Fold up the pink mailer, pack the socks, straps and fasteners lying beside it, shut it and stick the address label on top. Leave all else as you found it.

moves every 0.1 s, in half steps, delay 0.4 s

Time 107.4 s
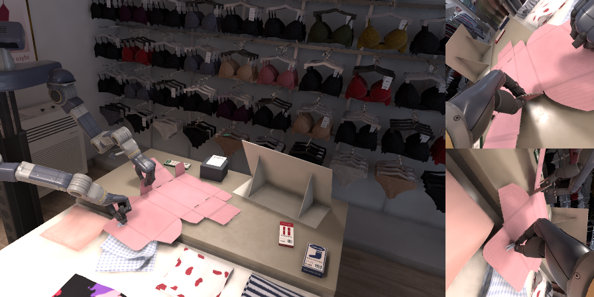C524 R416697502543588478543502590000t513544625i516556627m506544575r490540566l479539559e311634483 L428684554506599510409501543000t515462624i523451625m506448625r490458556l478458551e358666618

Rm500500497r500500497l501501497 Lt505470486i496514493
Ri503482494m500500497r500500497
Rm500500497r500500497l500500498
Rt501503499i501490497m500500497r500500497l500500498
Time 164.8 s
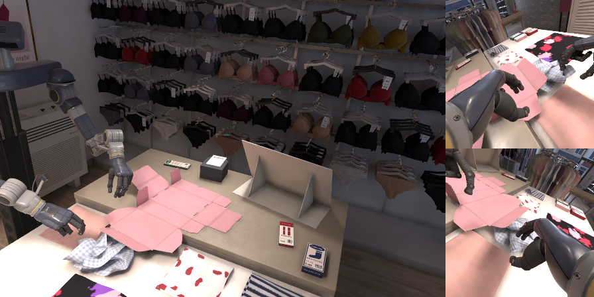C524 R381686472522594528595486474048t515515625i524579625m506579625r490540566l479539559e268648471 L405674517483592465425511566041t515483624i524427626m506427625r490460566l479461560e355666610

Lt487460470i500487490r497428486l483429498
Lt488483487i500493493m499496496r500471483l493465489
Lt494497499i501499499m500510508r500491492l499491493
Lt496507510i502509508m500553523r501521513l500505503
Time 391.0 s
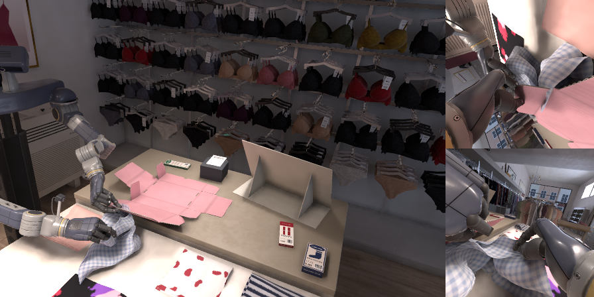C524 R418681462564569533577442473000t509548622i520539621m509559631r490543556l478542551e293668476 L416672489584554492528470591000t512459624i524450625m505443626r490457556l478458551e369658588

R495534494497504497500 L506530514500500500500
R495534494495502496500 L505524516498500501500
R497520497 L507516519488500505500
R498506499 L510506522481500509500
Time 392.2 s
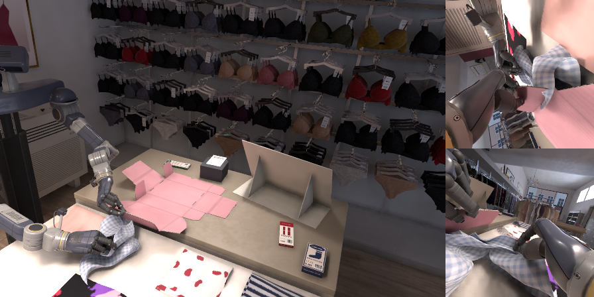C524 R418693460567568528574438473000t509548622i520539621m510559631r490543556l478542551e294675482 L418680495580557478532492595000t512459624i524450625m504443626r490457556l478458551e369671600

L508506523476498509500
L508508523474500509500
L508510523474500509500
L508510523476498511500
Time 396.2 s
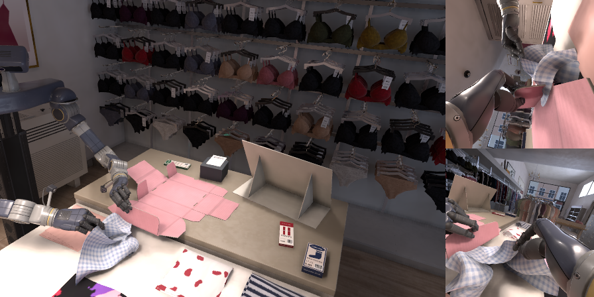C524 R405679469563572530578444471000t509549621i520539621m510560631r490543556l478542551e277669471 L422684505568553450528545585000t513459624i524449625m504444625r490457556l478458551e361687618

hold
hold
hold
hold
hold
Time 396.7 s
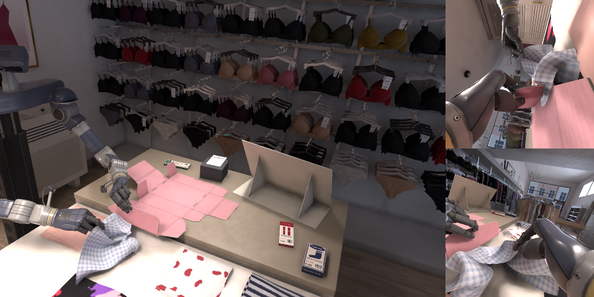C524 R405679469563572530578444471000t509549621i520539621m510560631r490543556l478542551e277669471 L422684505568553450528545585000t513459624i525449626m504444625r490457556l478458551e361687618

hold
Rm495473485
hold
hold
hold
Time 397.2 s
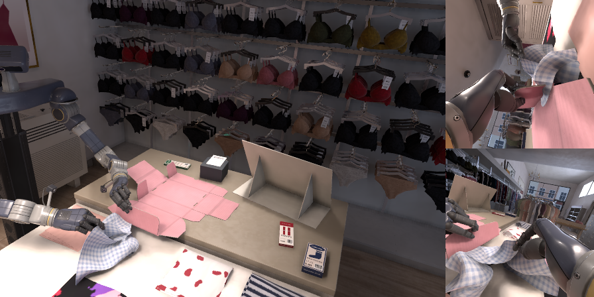C524 R405679469563572530578444471000t509549621i520539621m510560631r490543556l478542551e277669471 L422684505568553450528545585000t513459624i525449626m504444625r490457556l478458551e361687618

R510484507507500504500
R524474516515500507500e529464486
R530470519518500510500
R530472519518500510500
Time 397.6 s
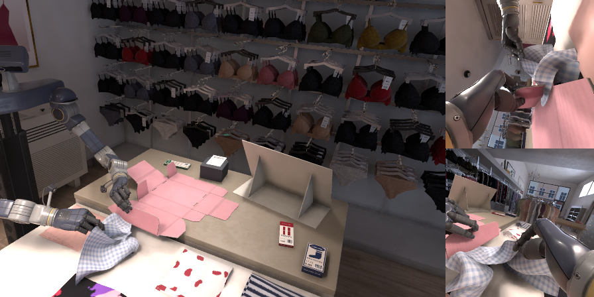C524 R405679469563572530578444471000t508549621i520538621m507560631r490543556l478542551e277669471 L422684505568553450528545585000t514459624i525449626m504444625r490457556l478458551e361687618

R527474521517500507500
R525476522515500507500
R522478523509500505500
R523478526504500501500
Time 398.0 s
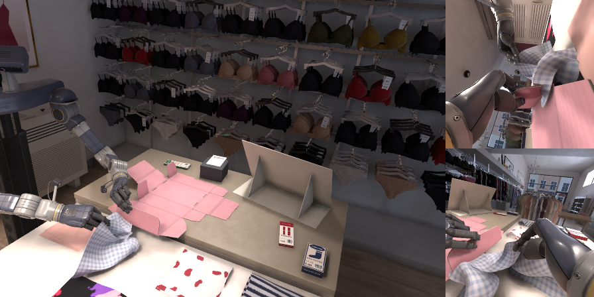C524 R410674472558572538581452466000t508549621i520538621m507560631r490543556l478542551e282663469 L423684504568553450528545585000t513459624i525449626m504444625r490457556l478458551e361687618

R523478526
R523476528
R525474528
R525472528e528472504
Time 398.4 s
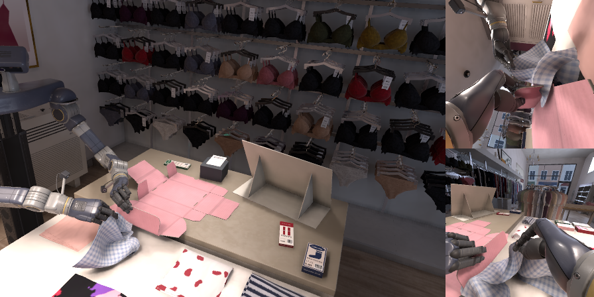C524 R416670477555571544583459462000t508549621i520538621m507560631r490543556l478542551e289657469 L423684505568553450528545585000t513459624i525449626m504444625r490457556l478458551e361687618

R523474526
R523474528
R523474528
R522470525
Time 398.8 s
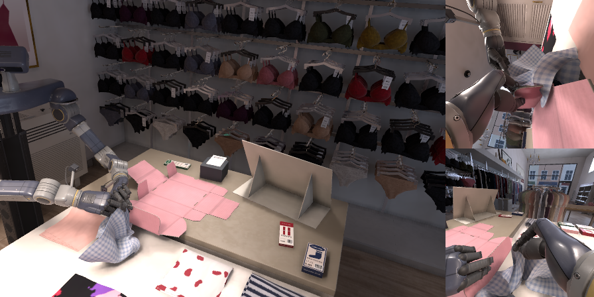C524 R421666482555571545583460462000t508549621i520538621m507560631r490543556l478542551e294653470 L423683505568553450528545585000t513459624i525449626m504444625r490457556l478458551e361687618

R517466520 L498514501
R510462514
R504470507
Lt507471486i495514493m501514494
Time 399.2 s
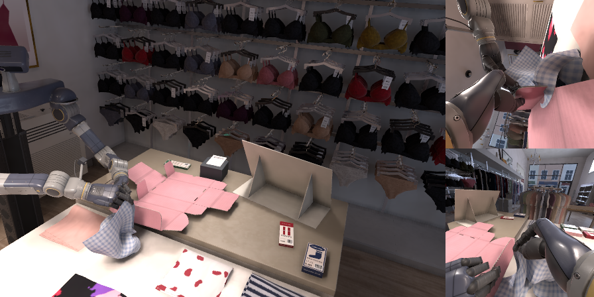C524 R427662488555571544583460462000t509549621i520538621m506560631r490543556l478542551e299648471 L423682505569552450528545585000t513459624i524450626m504444624r490457556l478458551e361687618

hold
hold
Lt510475488i496516492m500517491
hold
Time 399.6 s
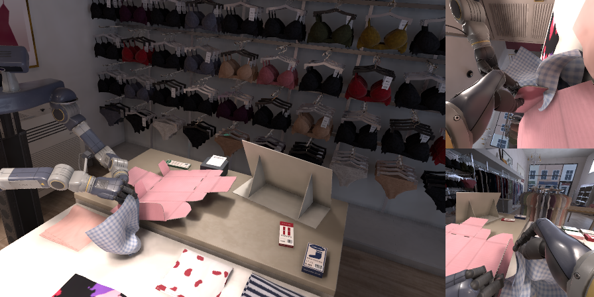C524 R429658490555571544583460462000t509549621i520538621m506560631r490543556l478542551e303645472 L423681505570551449528546585000t510458624i524450626m504444624r490457556l478458551e361687618

hold
Lt511478490i492515493m497519490
hold
hold
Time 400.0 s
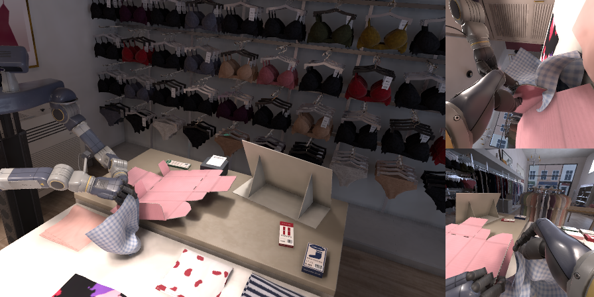C524 R429657490555571544583460462000t509549621i520538621m506560631r490543556l478542551e303645472 L423682505569551449528546584000t508454622i526449625m507442626r490457556l478458551e361687618

Lt513478490m498520489
hold
Lt514478490i491516493
hold
R497496503 Lt515479490i491517492m494521489
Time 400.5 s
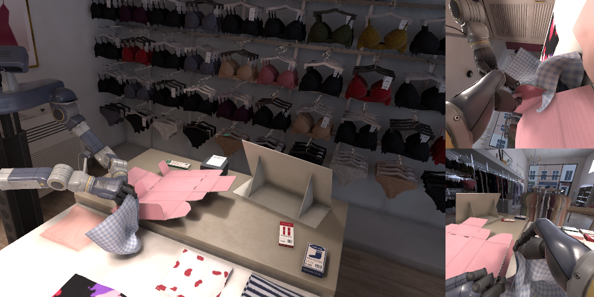C524 R429657490555571544583460462000t509549621i520538621m506560631r490543556l478542551e303645472 L423682504569551449528546584000t507454622i528450625m506442626r490457556l478458551e361687618

R494510500
R490522497
R488530490e490520499 Lt516478490m496521488
R487532488498500499500
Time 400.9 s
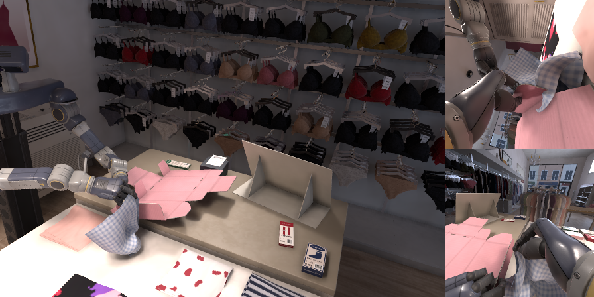C524 R429657490555571544583460462000t509549621i520538621m506560631r490543556l478542551e303645472 L423682505569552449528546584000t508453622i526449626m510442626r490457556l478458551e361687618

R484532483494500498500 Lt517477489
R483532480492500498500 L501502504500500500500
R482534476492500498500t509518492i499497499m498475486 L501496504498500501500t519476488i492516492
R483534474491500495500t508510496i501501500m499479489 L501492504496500501500
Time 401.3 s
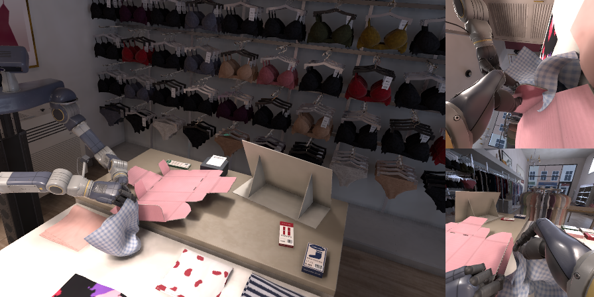C524 R428662488555570544583459462000t509549621i520538621m506560631r490543556l478542551e301648472 L423683505569552450527546585000t508454622i527450626m508442626r490457556l478458551e361687618

R482534471489500495500t507507498i501502501m498481490 L503490505494500500500
R482534471490500497500i500502501 L502490507493500502500
R483536474492500498500 L502488507493500502500
R484538476492500498500 L500486506494500500500t520476488m499521487
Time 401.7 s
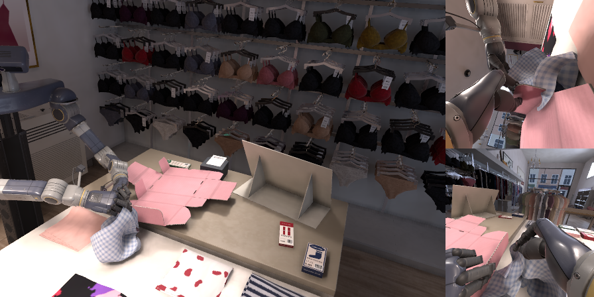C524 R425669483557571541582456463000t509549621i520538621m507560631r490543556l478542551e297654472 L423684504568553449527546584000t508455622i526451625m506442626r490457556l478458551e361687618

R489540480492500498500 L500486506494498500500
R491540481492500498500e502524513 L503486505491498502500
R491540481494500500500 L505486506491500502500
R489540480494500500500 L504486507494500500500
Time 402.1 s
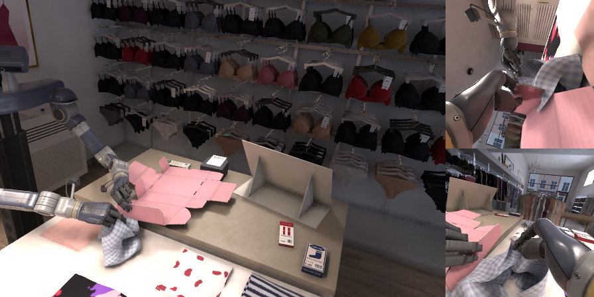C524 R422676477559572537581451466000t509548622i521541622m505560631r490543556l478542551e294662473 L423683505567553447526550583000t508455622i525450625m506442626r490457556l478458551e361687619

R490538486 L502486507494500500500
R491536489496500499500 L500484506491500502500t521476488m499522486
R492530491 L501484504491500502500
R493524496 L501486504494498500500
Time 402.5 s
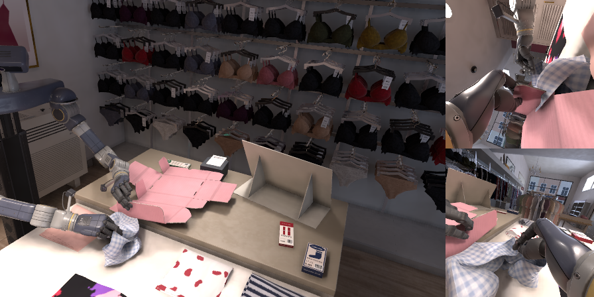C524 R419686470560573532580448469000t509548622i521541622m504560630r490543556l478542551e292667476 L423680505566551445525554580000t508455622i524451625m506442627r490457556l478458551e361687619

R496514499 L501490504496498501500i495515493m498523485
hold
hold
hold
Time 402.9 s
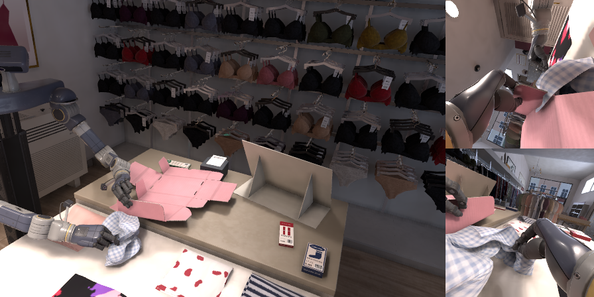C524 R418694467561574531579447471000t509548622i521541622m504560630r490543556l478542551e292673479 L423678505565550442524558577000t508455622i524451625m507442626r490457556l478458551e361687620

Li499514493
R498498501 L496494501501502498500
R495498496 L492498491511502493500
R492498493 L489504482522500490500i502513494m499521486
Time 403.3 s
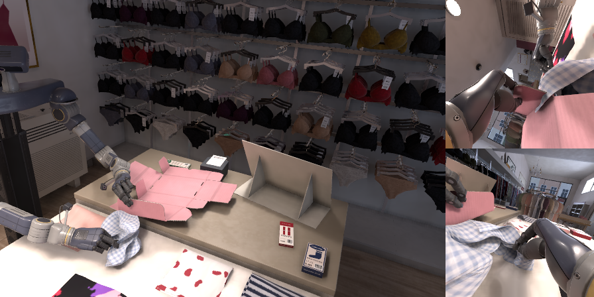C524 R417696466560574531579447471000t509548622i521541622m504560630r490543556l478542551e292674480 L424678505565549442523559577000t507455622i521450625m506443626r490457556l478458551e361687620

R490498491 L487510481524500489500
R493498489t506509497i500499500m501481491 L488514484524500489500
R493498488t506512495i499497499m501479490 L493516489522500490500
R491498489t506515494i499496498m500478489 L494516494519500491500
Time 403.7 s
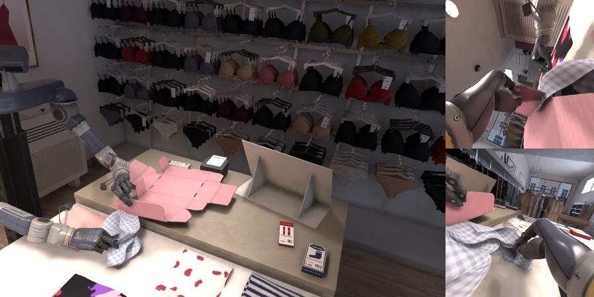C524 R417696466560574531580447471000t510548622i521541622m504560630r490543556l478542551e292674480 L423678504566550444525556579000t506456622i518450625m506443626r490457556l478458551e361687619

R491498487t505518492i498494497m496477488 L494518494519500491500i500510496m498522486
R491498487t506520490i497493496m497475486 L492518493517500493500
Rt507522488m501474485 L494510498510500495500
L498504501
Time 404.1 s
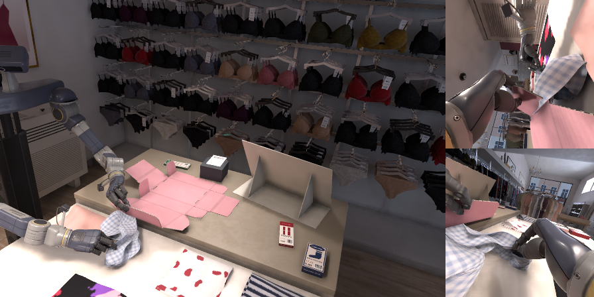C524 R416696464560573531580447471000t511548622i522542623m507560630r490543556l478542551e292674480 L421681501569555453528540587000t506455622i520452624m506442627r490457556l478458551e362685614

Ri497493496 Lm496523485
hold
hold
hold
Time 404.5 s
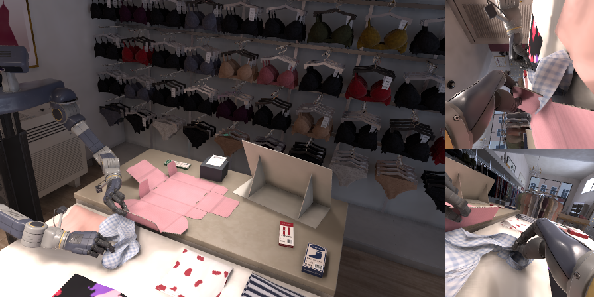C524 R415696462560574531580447471000t512549622i522540622m506559630r490543556l478542551e292674480 L420685499572557461530525592000t508455622i523452625m508442627r490457556l478458551e363683611

Lt518482492i498506497m497519489
L501502504t516486495i499504498m497516491
Lt515489497i499502500m499514493
Lt515490498i500501500m500512494
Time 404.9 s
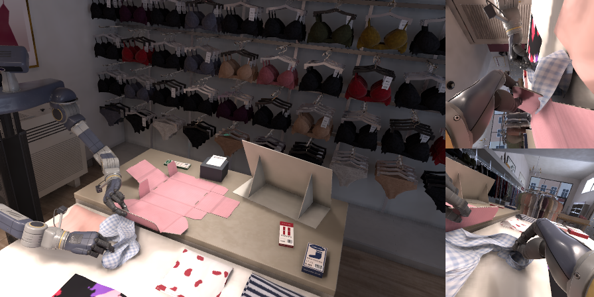C524 R415696462560574531580447471000t512549622i521540622m506559630r490543556l478542551e292674480 L420685499572557461530525592000t508455622i523452625m508442626r490457556l478458551e363683611

Lt513493498
Lm498511495
Lt513493498i499502499m499510495
L501502504t512493499i499501500
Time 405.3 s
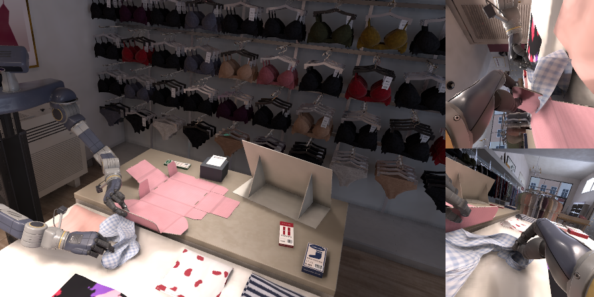C524 R415696462560574531580447471000t512549622i521540622m505559630r490543556l478542551e292674480 L420685499572557461530525592000t508455622i524450626m508441627r490457556l478458551e363683611

Lt512494499m499508496
hold
L499500502l501500501
L499500502499500502500t509496500i500501500m499507497
L502500501502500509500t503499500m500502499l501500500
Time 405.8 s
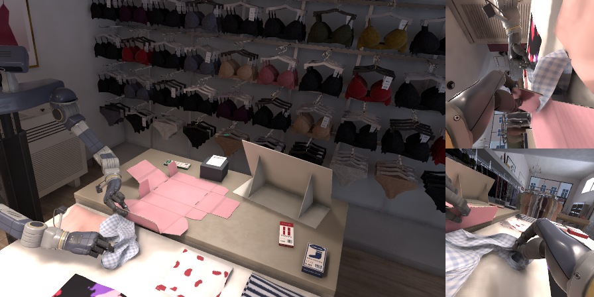C524 R415696461560574531580447471000t512549622i521540622m505559630r490543556l478542551e292674480 L420685500573557461530525592000t507457623i523451625m506442627r490457556l478458551e363684611

L506502502505498518500t500501500i500499500m500499500l499500499
L510504507506496523500t500502500i500498500m500498500
L512504514508496523500t501500500i499500500m500501499
L514506517508496523500t501501500i500499500m500500499
L515506519505496525500t501504500i500497500m500497499
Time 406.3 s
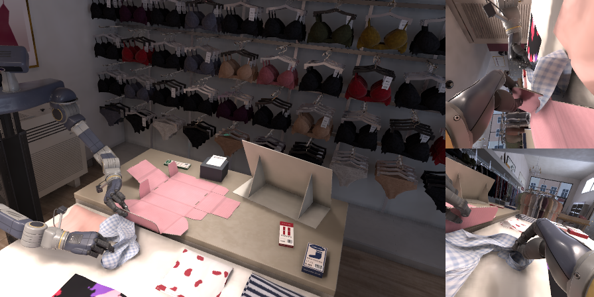C524 R415696462560574531580447471000t512549622i521540622m505559630r490543556l478542551e292674480 L420685500571559462529525592000t507457623i524450626m506441627r490457556l478458551e363683611

L513506519505496525500t504516500i500482500m499489498r500502503l501500501
L515506519508496523500t506508501i500489499m499497499r500503504l501502505
L513504519508496523500t507516501i500482498m500494499r500502506l501501504
L511506518506496523500t506516502i499489497m500498500l501501506
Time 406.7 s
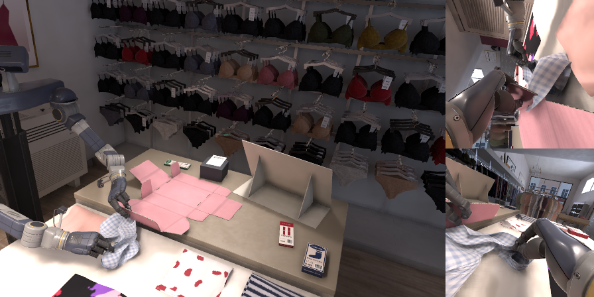C524 R415696462560574531580447471000t512549622i521540622m505559630r490543556l478542551e292674480 L422687501561572467522524595001t507459623i523448626m507438627r490457556l477458550e366679609

L512506516506496523500t506528502i499483497m500489500l501501504
L513508519508494523500t504528503i500497501m500493500r500500502l501501504
L514506523508494523500t502538500i501495502m499486498r500500502l500500502
L514506523508496523500t500546497i501491502m499480497r500500502
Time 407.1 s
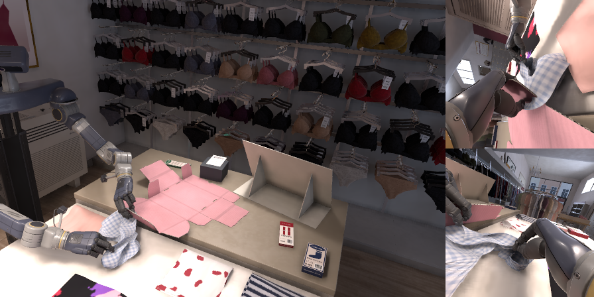C524 R415696462560574531580447471000t512549622i521540622m505559630r490543556l478542551e292674480 L424689505548583473515523596017t512464622i524433625m506430626r490460560l478460554e369675607

L506502514t498524498i500480500m499473496r500500502l500500501
L502500507501498504500t497510500i499477499m499474497
Lt498499502i499484498m500491501
Lt498497501m500503502
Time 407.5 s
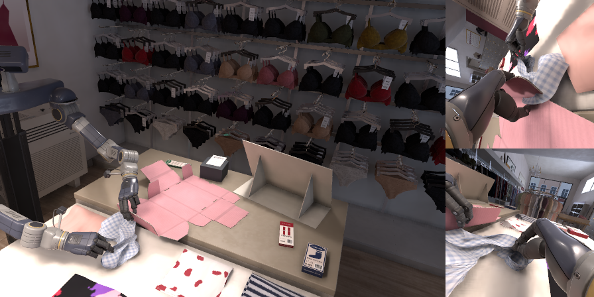C524 R415696461560574531580447471000t512549622i521540622m505559630r490543556l478542551e291674480 L426691507534592479508520598056t519489624i523420625m507416626r490460564l479461559e371670605

Li499499499m501507503
hold
Li500498499
L501502504498502499500t500501500i500498499
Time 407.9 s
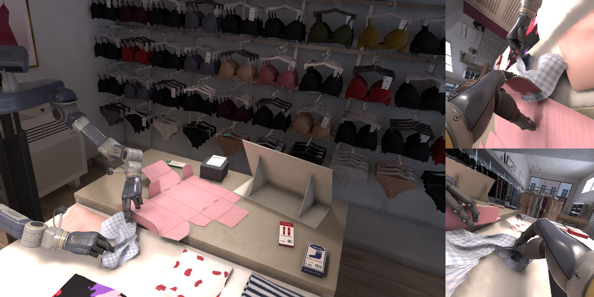C524 R415696462560574531580447471000t512549622i521540622m505559630r490543556l478542551e292674480 L426692509528594481506518598096t516514622i524393624m506388622r490460566l479461560e372668604

L503506505496504501500
L502510507494506500500t500501500m500499500
L503512509494508500500i501499499
L503510509492508500500
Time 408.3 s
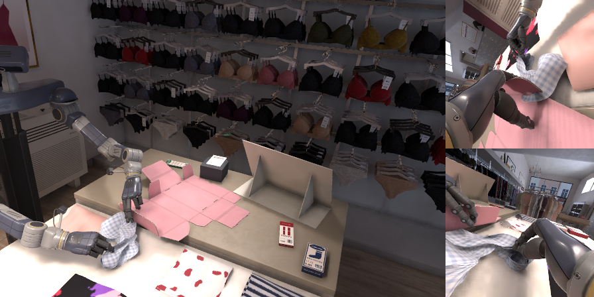C524 R415696461560574531580447471000t512549622i521540622m505559630r490543556l478542551e291674480 L426692509528594481506518598096t515511623i523393624m507394625r490460566l479461560e372668604

L501508511487502500500
L501506511485498502500i500499500
L505506512485496502500t501499501m500501500
L507506512485494502500t502497501i500503501
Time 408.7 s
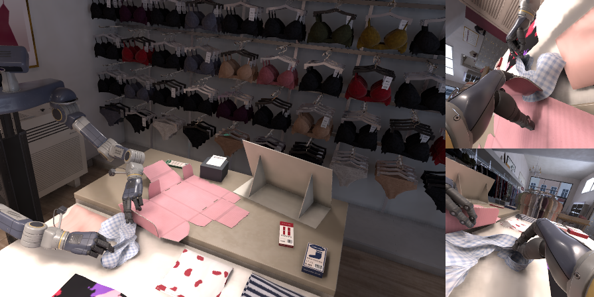C524 R415696461560574531580447471000t512549622i521540622m505559630r490543556l478542551e291674480 L427693509527593477510521597096t515512623i523393624m507394625r490460566l479461560e372670604

L508508515482490503500t502490503i499508503m500505501r500500499l500500498
L510510516482488503500t502493502i499507502m500503500r500500498
L510512514483486501500t502492502i499508502m500505500r500500497l501500497e485530523
Rt506520490i498495497m499476486 L509514513484486499500r500499498
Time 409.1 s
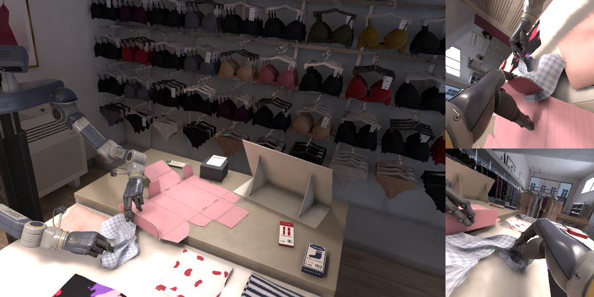C524 R414696462560574531580447471000t512549622i521540622m505559630r490543556l478542551e292674480 L427693510527591469509530595096t513512623i524392624m507394625r490460566l479461560e370673607

Rt505512495i499498500m500480490 L507516512485486500500t501493502i500503500m500503500r500499498l500499499
Rt504507497i500501500m500482491 L507516512485486500500t502492502i500501500m500503500l500499499
L507518512487484500500t502492502i500501499m499504500
Ri500499500m494482491 L507520512489482501500t503492501m499505500r500500499l500500499
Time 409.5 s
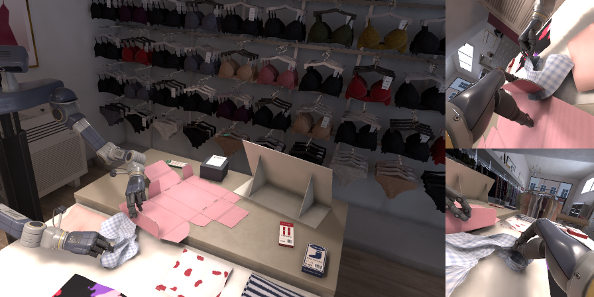C524 R414696461561573531579447471000t512549622i521540622m505559630r490543556l478542551e292674480 L428691512529588463500539592093t514507624i524401626m506398626r490460564l479461558e368678611

L507520511490480499500t503492501i500499499
L507520511492480500500
L507520511496478501500t505493501i500499499m498507500r499499499l500500499
L510522509498478501500t506494501i500500499m497509500r499499498
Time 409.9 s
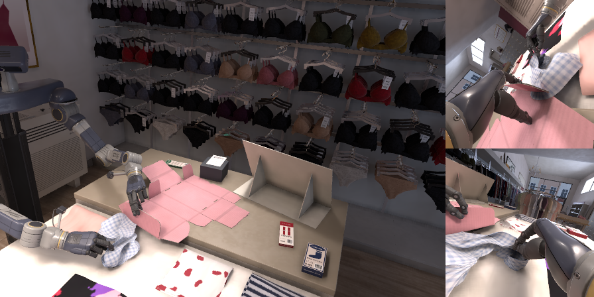C524 R414696461561573531579447471000t513548622i521541622m511560630r490543556l478542551e292674480 L429691514534585461490545589083t512501626i523407628m508399626r490459562l479460556e364683613

L512522508499478502500t506494501i500501499
L512522508503478503500
L512522508505478504500t506500501i500498499m497507501l501499499
L510520509507482504500t506509500i500494498m498503501l501500500
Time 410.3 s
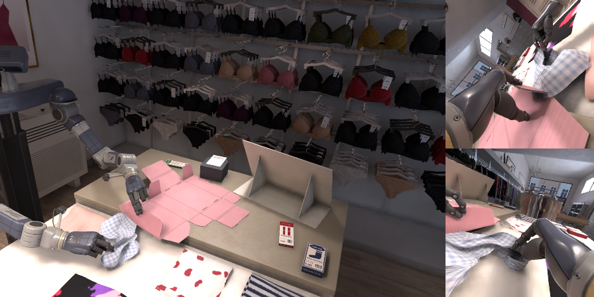C524 R414696461561574531579447471000t511548622i522542622m507560630r490543556l478542551e292674480 L430692515540585465477546586075t509494626i523410628m509398625r490459561l478460555e361686613

L508520509506484506500t506512500i500493498m498501501r500500501l501500501
L508520509506486506500
Li499495498r500501502l500500502
hold
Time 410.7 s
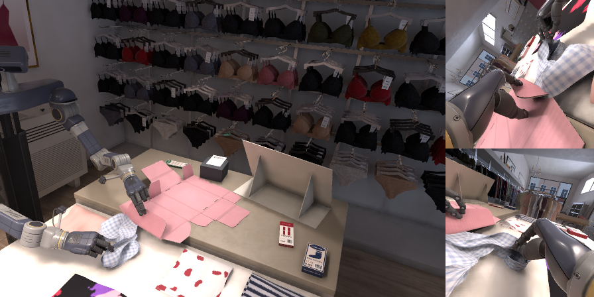C524 R414696461561573531579447471000t511548622i522542622m507560630r490543556l478542551e292674480 L431693516544586474465543583066t509488627i524412629m509401625r490458560l478460554e359687610

hold
hold
hold
hold
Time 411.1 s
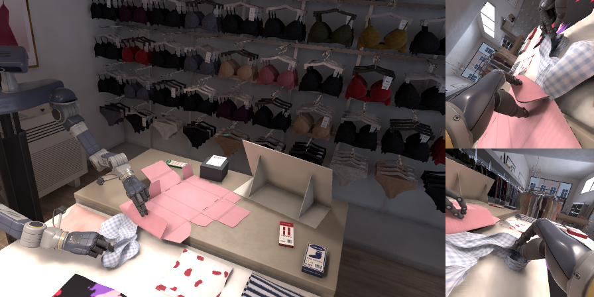C524 R414696461561573531579447471000t511548622i522542622m507560630r490543556l478542551e292674480 L431693516544587480459539582069t509488627i524409628m509399625r490459561l479460555e359686608

hold
hold
hold
hold
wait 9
